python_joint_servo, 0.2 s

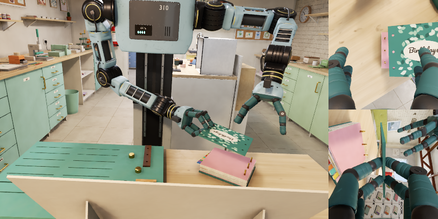R joints -11 -2 -53 84 -137 -7 125, 348 207 127, 65 75 -11, 4 11 99, 0, tips 18 -5 129, 19 8 130, -19 8 130, -19 -5 130. L joints 67 92 -91 119 -100 44 -95, 426 348 180, 36 -23 -91, -54 -84 0, 112, tips 18 66 131, 19 -66 131, -19 -66 131, -19 66 131. Torso joints 835. Base. Camera 1062 40 441, -94 2 -33, 0 100 4
right.servo_j([-0.190, -0.042, -0.929, 1.472, -2.397, -0.122, 2.190])
right.gripper.move(0.000)
right.move_thumb(0.018, -0.005, 0.129)
right.move_index(0.019, 0.008, 0.130)
right.move_middle(-0.019, 0.008, 0.130)
right.move_ring(-0.019, -0.005, 0.130)
left.servo_j([1.173, 1.603, -1.588, 2.080, -1.738, 0.769, -1.650])
left.gripper.move(0.112)
left.move_thumb(0.018, 0.066, 0.131)
left.move_index(0.019, -0.066, 0.131)
left.move_middle(-0.019, -0.066, 0.131)
left.move_ring(-0.019, 0.066, 0.131)
torso.move(0.835)
base.move(0.000, 0.000, 0.000)

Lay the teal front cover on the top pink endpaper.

right.servo_j([-0.093, -0.096, -0.982, 1.299, -2.365, -0.221, 2.239])
right.move_thumb(0.018, 0.013, 0.119)
right.move_index(0.019, -0.023, 0.107)
right.move_middle(-0.019, -0.024, 0.107)
right.move_ring(-0.019, 0.025, 0.108)
left.servo_j([1.173, 1.604, -1.588, 2.083, -1.739, 0.769, -1.648])
left.move_thumb(0.018, 0.066, 0.132)
